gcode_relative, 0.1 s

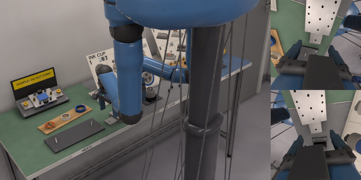R 370 -124 74, 0 0 -100, 100 -9 0, 94. L 385 72 74, 0 0 -100, -100 8 0, 94. Base. Camera -645 964 968, 59 -63 -50, -75 -66 -5

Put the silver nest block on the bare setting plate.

T1 G91 G1 X0.7 Y0.1 Z-2.7
T2 G91 G1 X-0.1 Y0.1 Z-2.5
